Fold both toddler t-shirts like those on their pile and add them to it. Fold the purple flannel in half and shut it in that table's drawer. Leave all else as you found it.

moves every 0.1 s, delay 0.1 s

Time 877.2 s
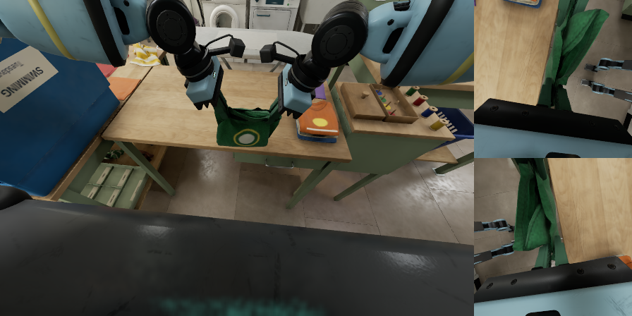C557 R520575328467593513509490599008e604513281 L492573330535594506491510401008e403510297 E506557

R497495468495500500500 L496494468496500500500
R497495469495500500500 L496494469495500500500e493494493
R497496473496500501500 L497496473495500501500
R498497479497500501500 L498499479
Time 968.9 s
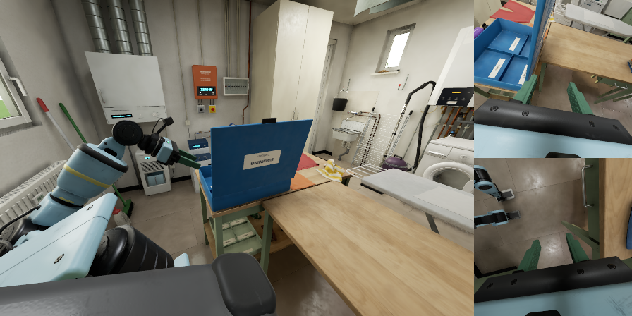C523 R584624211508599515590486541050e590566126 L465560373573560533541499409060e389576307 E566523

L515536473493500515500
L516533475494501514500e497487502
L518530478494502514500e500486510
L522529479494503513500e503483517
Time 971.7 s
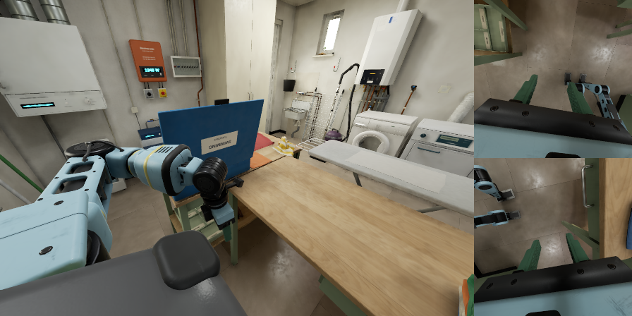C530 R584621239503599517572486568050e616563161 L481608330509599505555499417060e399550331 E547530

E347557
E350556
E362551
E385543
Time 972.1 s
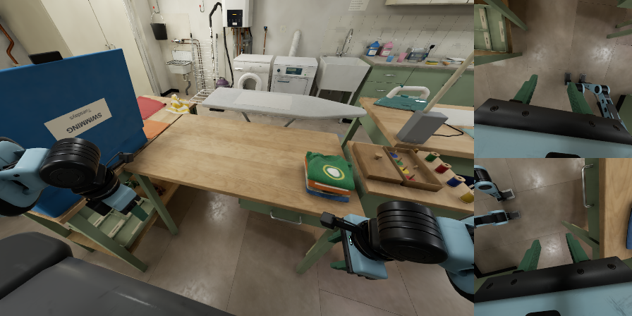C544 R559615290492599515516486598050e632557247 L421603299504599510594499467060e356544250 E510544

E415531
E450518
hold
hold
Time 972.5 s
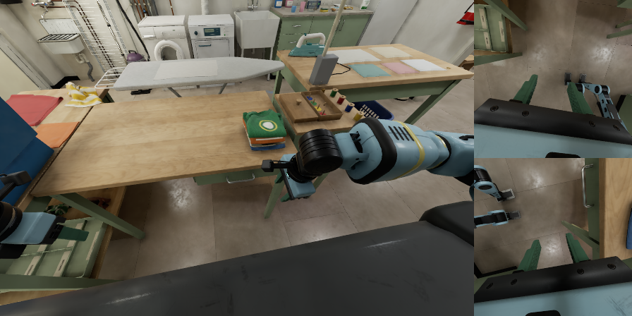C551 R533613308487599511481486597050e616554294 L401600269500599510600499503060e357542200 E489551

hold
hold
hold
hold
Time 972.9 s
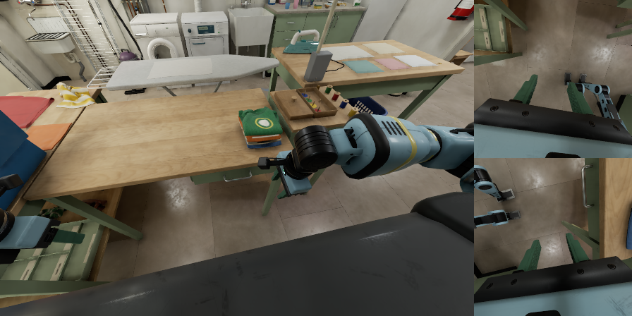C552 R532612309487599511479486597050e615554296 L401600268500599510600499504060e357541198 E488552

hold
hold
hold
hold
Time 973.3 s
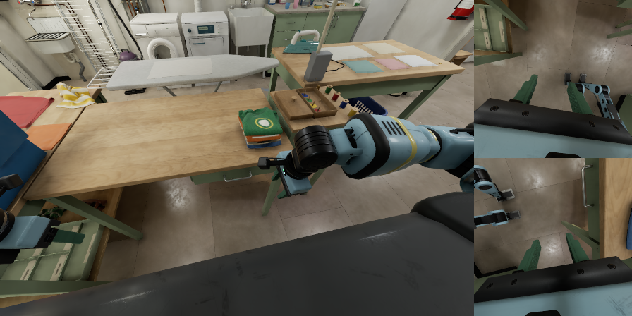C552 R532612309487599511479486597050e615554296 L401600268500599510600499504060e357541198 E488552

done
